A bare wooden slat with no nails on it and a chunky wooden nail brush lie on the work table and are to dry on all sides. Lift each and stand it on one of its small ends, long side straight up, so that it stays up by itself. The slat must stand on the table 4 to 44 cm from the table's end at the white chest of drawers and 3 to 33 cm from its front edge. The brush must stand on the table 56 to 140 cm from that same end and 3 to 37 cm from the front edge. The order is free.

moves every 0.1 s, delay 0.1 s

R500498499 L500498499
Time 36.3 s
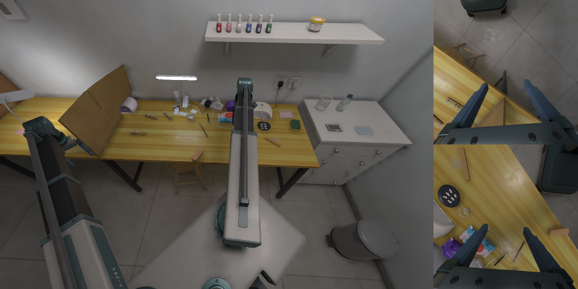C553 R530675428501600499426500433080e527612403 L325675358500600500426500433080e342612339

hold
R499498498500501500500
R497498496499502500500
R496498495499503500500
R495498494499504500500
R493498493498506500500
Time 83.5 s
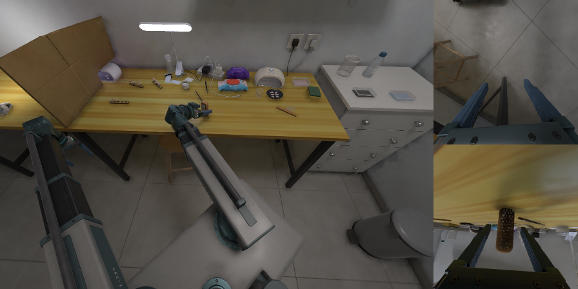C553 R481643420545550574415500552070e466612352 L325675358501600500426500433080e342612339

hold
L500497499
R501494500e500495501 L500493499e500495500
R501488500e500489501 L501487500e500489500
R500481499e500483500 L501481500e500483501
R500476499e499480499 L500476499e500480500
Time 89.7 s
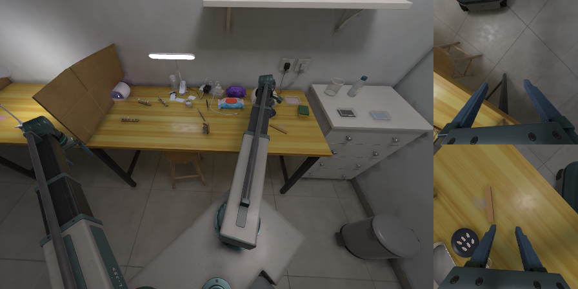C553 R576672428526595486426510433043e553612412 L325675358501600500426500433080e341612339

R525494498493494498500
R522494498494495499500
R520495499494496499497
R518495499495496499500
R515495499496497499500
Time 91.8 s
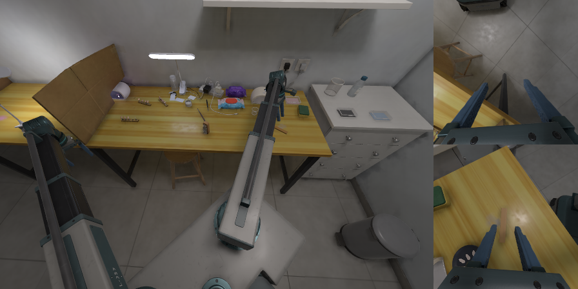C553 R593670428532591474437500422040e565612420 L325674358500600500426500433080e341612339

R503498500
R502498500500499500500
hold
hold
hold
R500500499 L500500498
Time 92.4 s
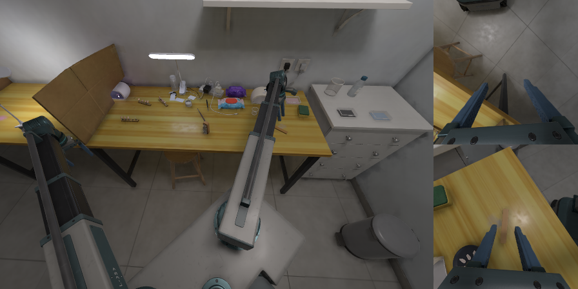C553 R594670428533591474438500421040e566612420 L325675358500600500426500433080e341612339

R500506499e500508499 L500507498e500508500
R500515499e500516499 L500515499e500516500
R500522499e502521498 L500522499e500521500
R500526499e503522497 L500526499e500522500
R500526498e502522497 L500526499e500522500
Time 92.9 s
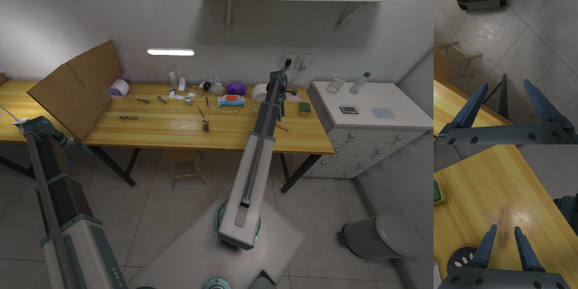C553 R594670428532591475438500421040e566612420 L325675358500600500426500433080e341612339

R500525498e501522498 L500527499e500522500
R500522499e499521500 L500524499e500521500
R500515499e498519502 L500517499e500519500
R500506499
hold
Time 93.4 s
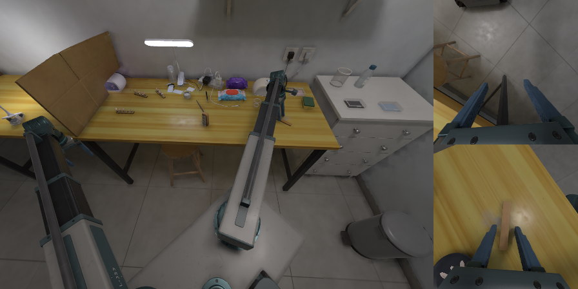C553 R594670428533591474438500421040e566612420 L325675358501600500426500433080e341612339

hold
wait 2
L500499499
R500500499 L500500499
R500501499 L500501499
R500501499 L500502499
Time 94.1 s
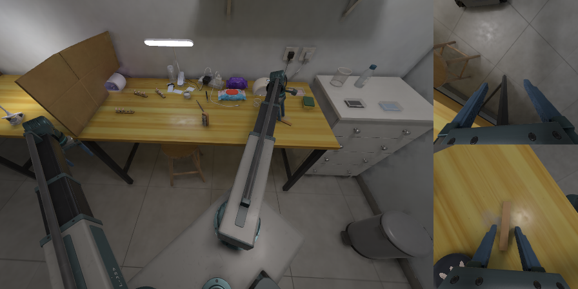C553 R594670428533591474438500421040e566612420 L325675358500600500426500433080e341612339

R500502499 L500502499
R500502499 L500503499
R500503499 L500503499
R500502499 L500502499
R500502499 L500502499
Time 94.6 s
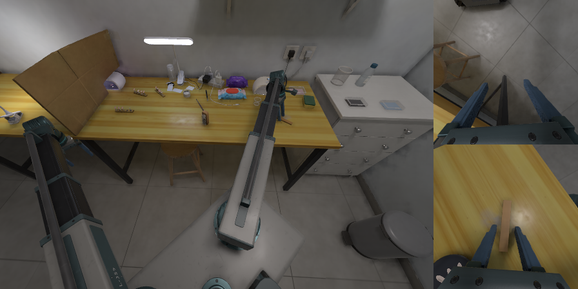C553 R594670428533591474438500421040e566612420 L325675358500600500426500433080e341612339

R501501499 L500502498
R500501499
L500500499
R500499498
hold
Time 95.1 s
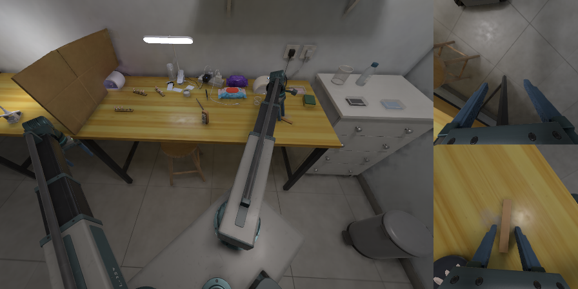C553 R594670428533591474438500421040e566612420 L325675358501600500426500433080e341612339

R500498499 L500498499
hold
hold
hold
hold
R500498499500500500490
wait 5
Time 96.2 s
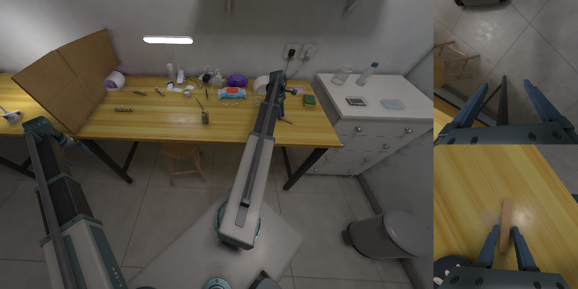C553 R594670428533591474438500421030e565612420 L325675358500600500426500433080e341612339

R500498499500500501493
hold
hold
hold
R500498498501500500494
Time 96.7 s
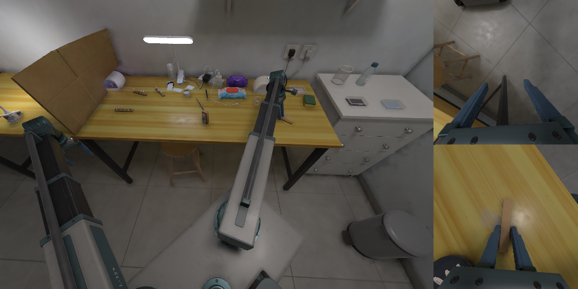C553 R594670428532591474438499421023e566612420 L325675358500600500426500433080e341612339

hold
R500498499500500500500
hold
R500498499500500500490
hold
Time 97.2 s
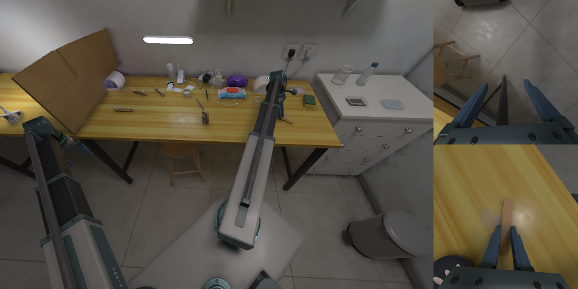C553 R594670428533591474438500421019e566612420 L325675358500600500426500433080e341612339

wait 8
R500496499 L500497499
R500490499e500492500 L500491499e500492500
R500482499e500484500 L500482499e500484500
R500474499e499479501 L500475499e500479500
R500470499e498478502 L500471499e500478500
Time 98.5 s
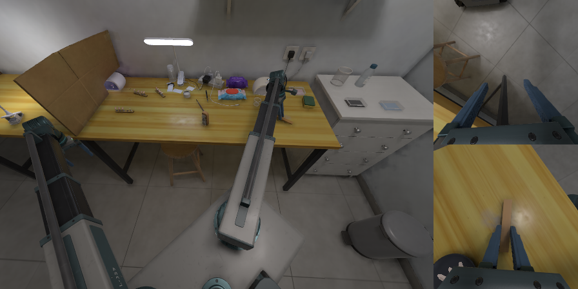C553 R594670428533591474438500421019e565612420 L325675358500600500426500433080e341612339

R500470499e497478502 L500470499e500478500
R500471499e499479501 L500470499e500479500
R501473498e500479499 L500472498e500479500
R501478498e503479497 L500477498e500479500
R500487499e502487498 L500486499e500487500
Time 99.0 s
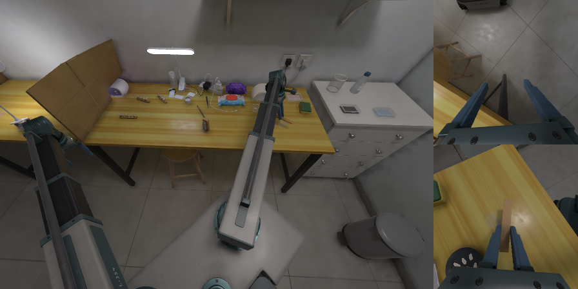C553 R594669428534590473438500421019e565612421 L325675358500600500426500433080e341612339

L500495499
hold
hold
hold
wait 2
R500499498501500501500
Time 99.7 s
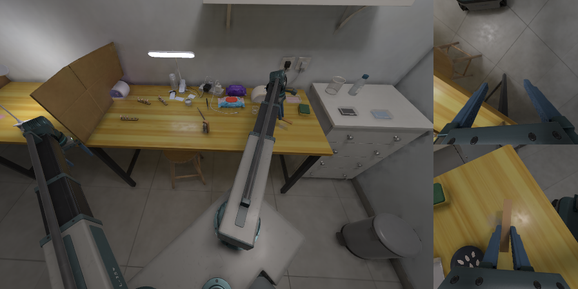C553 R594670428533591474438500421019e565612420 L325675358500600500426500433080e341612339

R500499498502500501500
R499500498502501501500
R499500498502501502500
R499501498502500502500
R499501498502500502500
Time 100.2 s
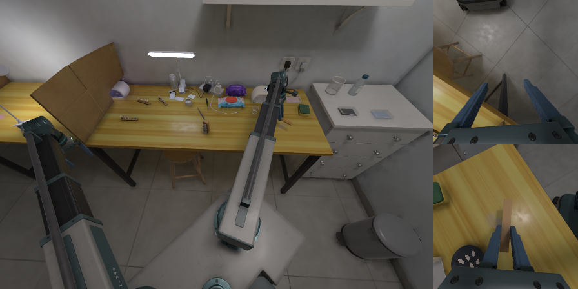C553 R594671428530592477438500422019e566612419 L325675358500600500426500433080e341612339

R498501498503501502500
R498502498504501503500
R498502498504501503500
R498501497504501503500
R498502498504501504500
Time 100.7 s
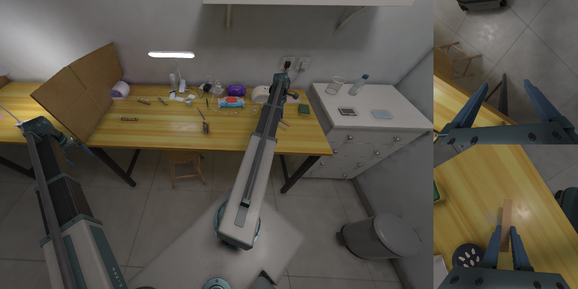C553 R592672428525595482436502423019e568612415 L325674358500600500426500433080e341612339

R498502498504501504500
R497502498505501504500
R497502498505501505500
R497501498505501505500
R497501498506501505500
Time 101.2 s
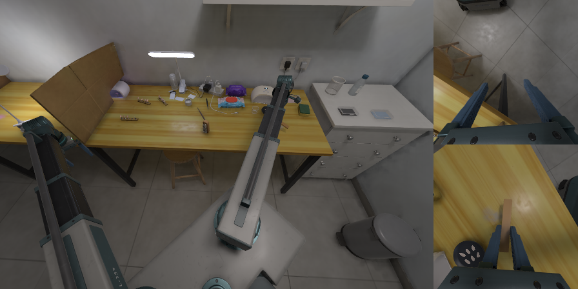C553 R591674427517598490435503424019e571612410 L325674358501600500426500433080e341612339

R497501497506501505500
R497500498506501505500
R496500498506502505500
R496499498507502506500
R496499499507501506500
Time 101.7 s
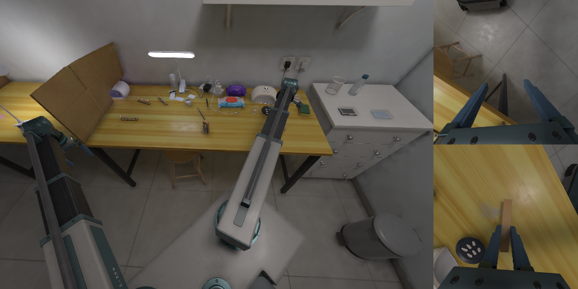C553 R589675427507600501432505427019e574612404 L325675358500600500426500433080e341612339

R496498499507501506500
R497497498507502506500
R497496498507502507500
R497496499507502507500
R497495499508502506500
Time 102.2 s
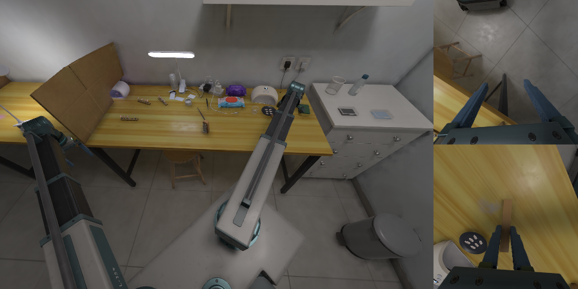C553 R587674426495599514429506430019e578612396 L325674358500600500426500433080e341612339

R496494498508501506500
R497493498508501507500
R498492499508502507500
R497492499507502507500
R498491498507502507500
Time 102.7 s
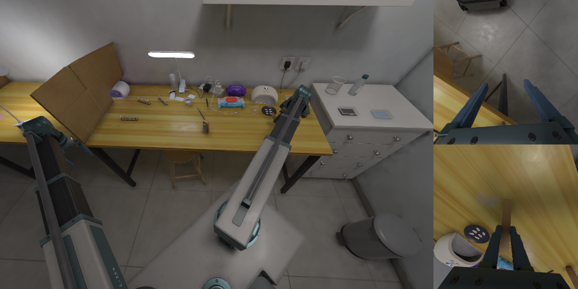C553 R585671426483595528426507433019e582612387 L325674358500600500426500433080e341612339

R498490498508502507500
R498489498508501507500
R499489497508501507500
R499488497508502507500
R499487497508502507500
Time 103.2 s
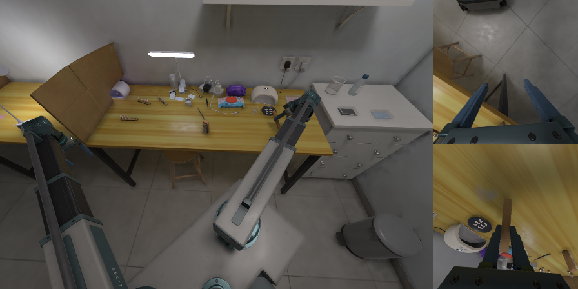C553 R585666426473587542423506436019e587612380 L325674358500600500426500433080e341612339

R500487497508502506500
R500487497507502506500
R501486497507501507500
R501486497507501507500
R501486496507502506500
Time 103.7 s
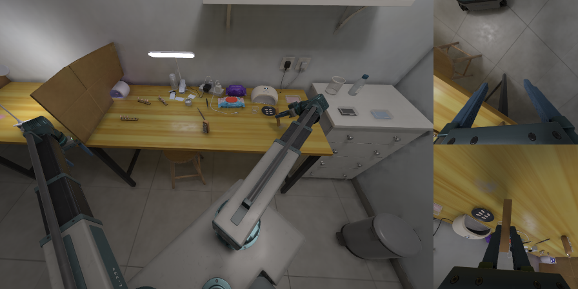C553 R585660425464576554421505439019e591612372 L325674358500600500426500433080e341612339

R501485496507502506500
R502485496507501506500
R503486496507501505500
R503486495506501505500
R503486495506501505500
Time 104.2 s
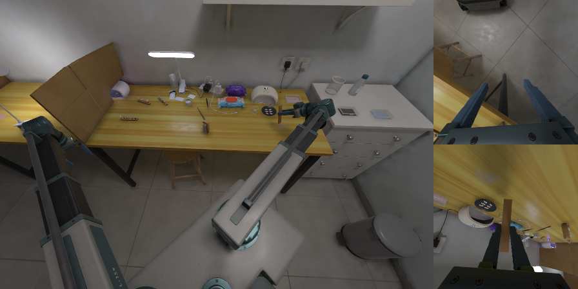C553 R586652423459565563418504442019e595612365 L325674358500600500426500433080e341612339

R503486495506501505500
R502487495505501505500
R502487495505501505500
R503487496505501504500
R503488496505501504500
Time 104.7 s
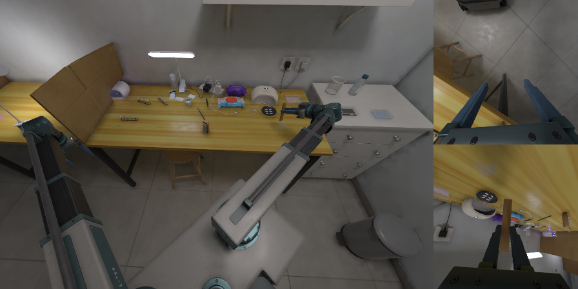C553 R587646421454555570417502444019e598612359 L325674358500600500426500433080e341612339

R502489496504501504500
R502489496504501503500
R502490496504501503500
R503491496503501503500
R502492496503501503500
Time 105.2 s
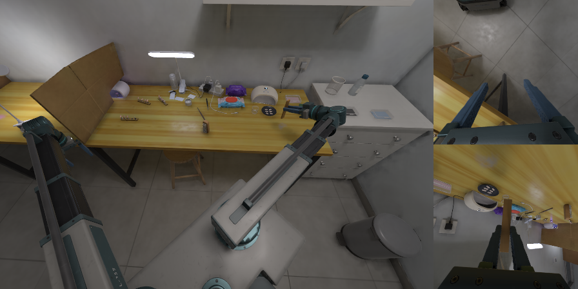C553 R589641419453547575416501446019e600612355 L325674358500600500426500433080e341612339

R502493496503500502500
R502493497502500502500
R502494498502500502500
R501495498
hold
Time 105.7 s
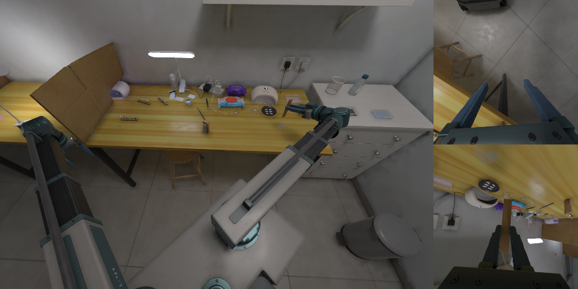C553 R590638418451542576416500446019e602612353 L325674358500600500426500433080e341612339

hold
R500498499
hold
R500498499500501500500
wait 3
R500502499e501504500 L500503499e500504500
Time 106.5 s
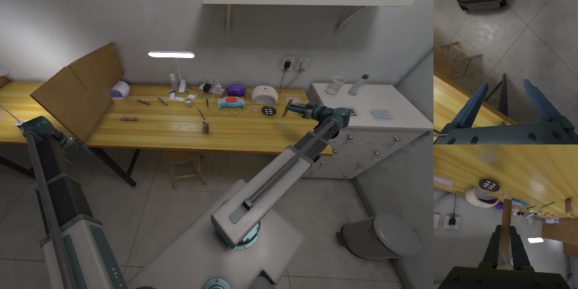C553 R590638418452542577415500447019e601612353 L325674358500600500426500433080e341612339

R500509499e501511500 L500510499e500511500
R500516499e500518500 L500517499e500518500
R499522499e500521501 L500523500e500521500
R500526499e499522501 L500527500e500522500
R500525499e500522501 L500527499e500522500
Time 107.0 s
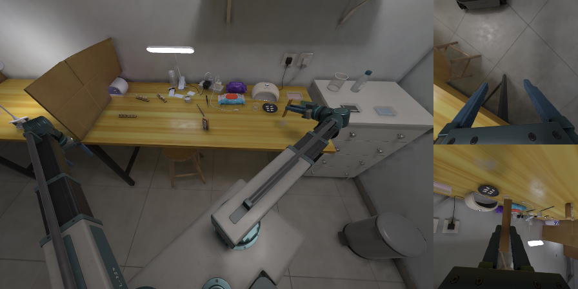C553 R590638418452542577415500447019e601611353 L325674358500600500426500433080e341611339

R500523499e500522501 L500527499e500522500
R499523499e500521500 L500527499e500521500
R500522499e500522500 L500527499e500522500
R500522499e501521500 L500527499e500521500
R500522499e501522500 L500527499e500522500
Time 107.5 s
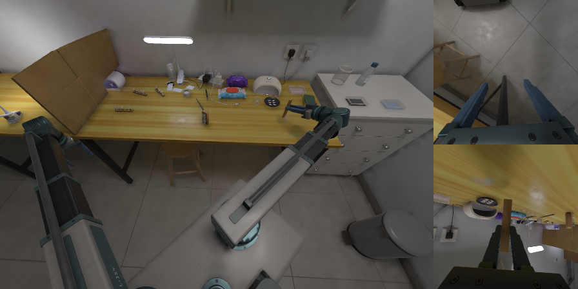C553 R590638418452543577415500447019e601611353 L325674358500600500426500433080e341611339

R500521499e500522500 L500525499e500522500
R500517499e501522499 L500521499e500522500
R500510499e501515499 L500513499e500515500
hold
hold
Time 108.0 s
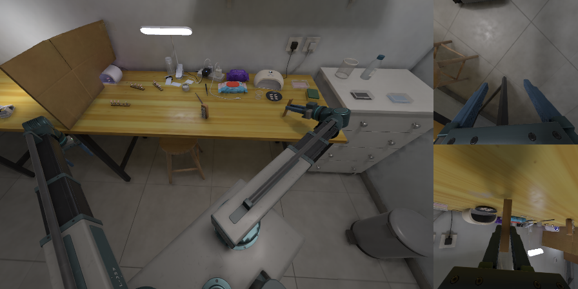C553 R590638418452542577415500447019e601612353 L325674358500600500426500433080e341612339

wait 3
L500500500
R500499499
R500501499 L500502499
R500502499 L499503499
R500502499 L499503499
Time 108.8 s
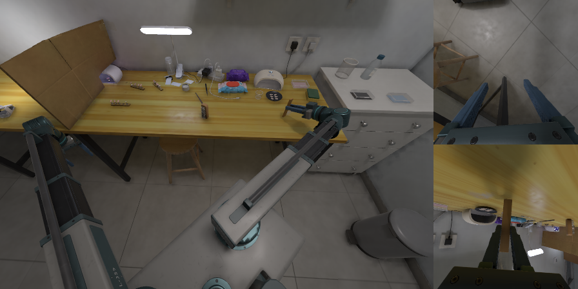C553 R590638418452542577415500447019e601612353 L325674358500600500426500433080e341612339

R500502499 L500503499
R500502499 L500503499
R500502499 L500503499
R500502499 L500503500
R500502499 L500502500
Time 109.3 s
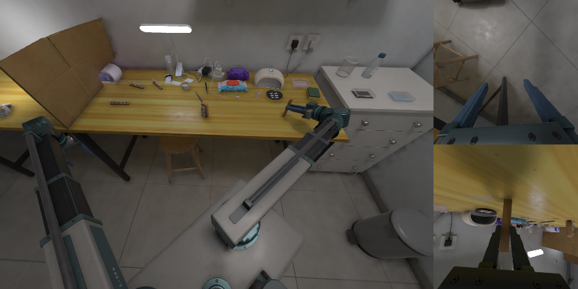C553 R590638418452542577415500447019e601612353 L325674358500600500426500433080e341612339

L500501499
R499500499 L500500499
R499499499 L500500499
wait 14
R500499499500500500504
hold
R500498499500500500508
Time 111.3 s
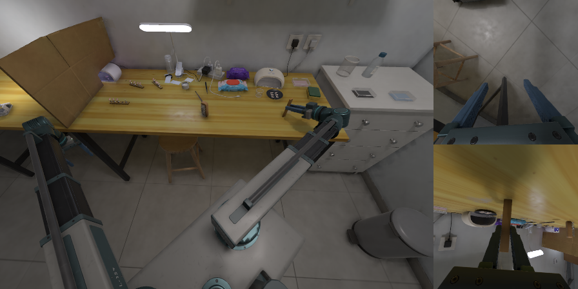C553 R590638418452542577415500447019e601612353 L325674358500600500426500433080e341612339

hold
hold
hold
R500499499500500500515
hold
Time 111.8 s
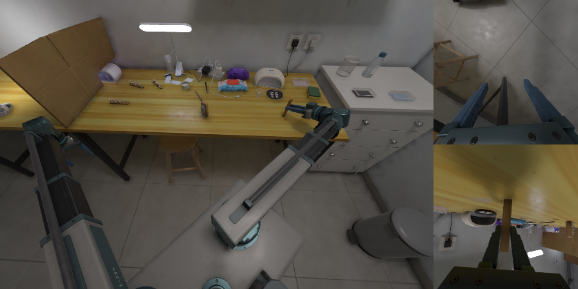C553 R590638418452542577415500447026e601612353 L325674358500600500426500433080e341612339

R500498499500500500487
hold
R500498499500500500490
hold
hold
hold
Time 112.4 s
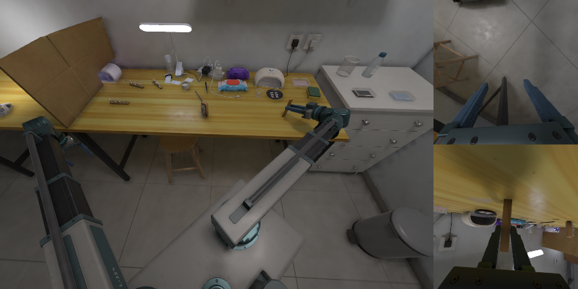C553 R590638418452542577415499447020e601612353 L325674358500600500426500433080e341612339

R500499499500500500504
hold
R500498499500500500505
hold
R500498499500500500508
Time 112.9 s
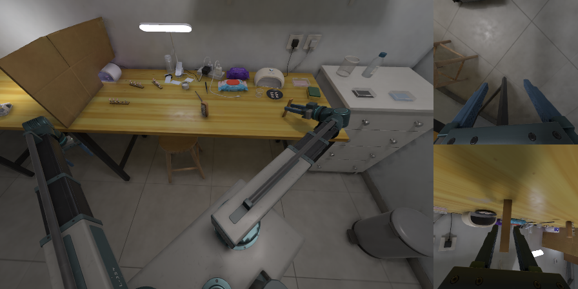C553 R590638418452542577415499447033e601612353 L325674358500600500426500433080e341612339

hold
hold
hold
R499499500500500500511
hold
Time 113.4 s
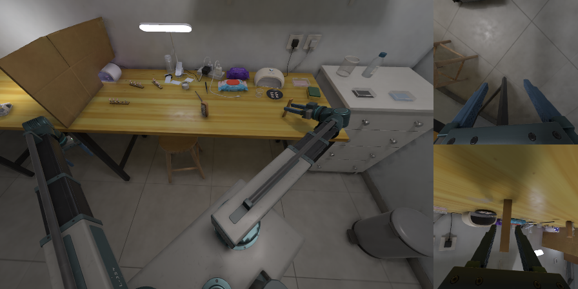C553 R590638418452542577415499447052e601612353 L325674358500600500426500433080e341612339

R500498499
hold
R500498499500500500512
hold
hold
hold
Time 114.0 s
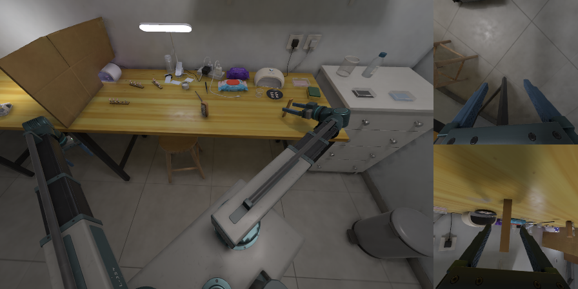C553 R590638418452542577415499447064e601612353 L325674358500600500426500433080e341612339

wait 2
R500498499 L500498499
R500494499e500496500 L500494499e500496500
R500489499e500490500 L500489499e500490500
R500483499e500485500 L500483499e500485500
R500478499e500481499 L500478500e500481500
R500473499e500478499 L500473500e500478500
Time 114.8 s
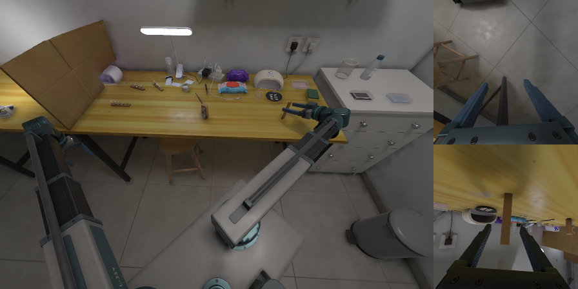C553 R590638418452542577415499447064e601613353 L325674358500600500426500433080e341613339

R500469499e501478498 L500469499e500478500
R500472499500500499500e500478499 L500471499e500478500
R500473499e500479499 L499470499e500479500
R499474499e500479500 L499471499e500479500
R500473499e500478500 L500470499e500478500
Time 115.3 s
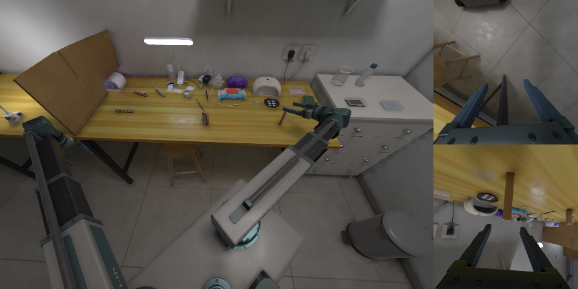C553 R590637418452540578415500447064e601613353 L325674358500600500426500433080e341613339

R500474499e500479500 L500471499e500479500
R500475499e500478500 L500471499e500478500
R500474499e500479500 L500470499e500479500
R500473499e500478500 L500470499e500478500
R500474499e500478500 L500470500e500478500
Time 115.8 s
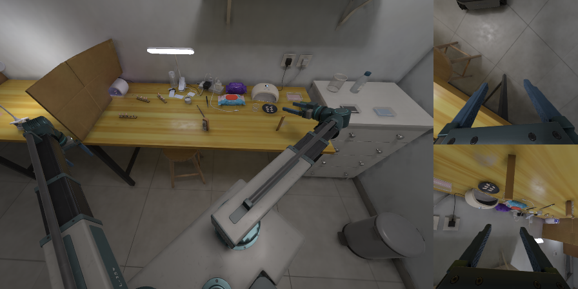C553 R590637418452540578415500447064e602612352 L325674358500600500426500433080e341612339

R500475499e500478500 L500471500e500478500
R500474499e500479500 L500471499e500479500
R499474499e500478500 L500471499e500478500
R500476499e500478500 L500473499e500478500
R500481499e500479501 L500478499e500479500
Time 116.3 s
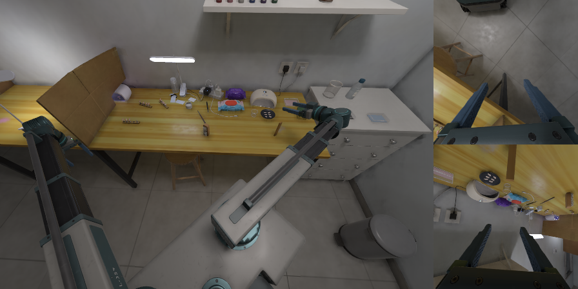C553 R590637418452541578415500447064e601613353 L325674358500600500426500433080e341613339

R500488499e500486501 L500485499e500486500
hold
hold
hold
hold
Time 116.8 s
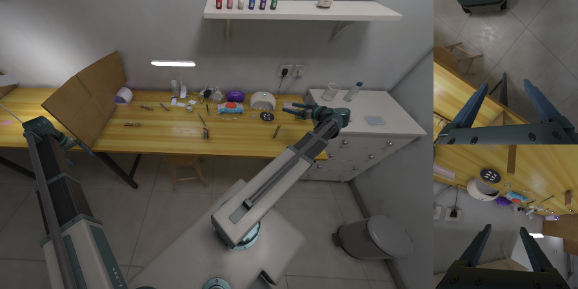C553 R590638418452542577415500447064e601612353 L325674358500600500426500433080e341612339

hold
hold
hold
hold
hold
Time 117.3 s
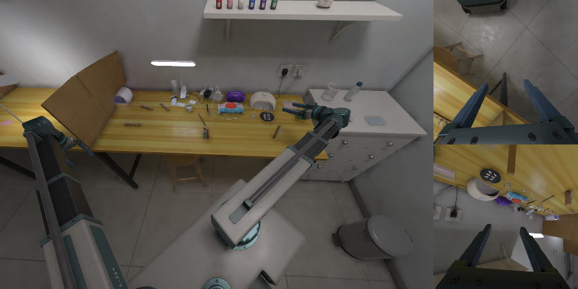C553 R590638418452542577415500447064e601612353 L325674358500600500426500433080e341612339

hold
hold
hold
hold
hold
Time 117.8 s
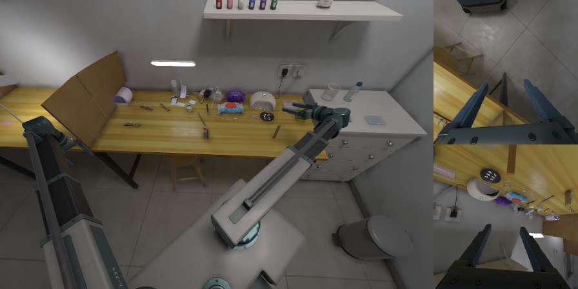C553 R590638418452542577415500447064e601612353 L325674358500600500426500433080e341612339

done
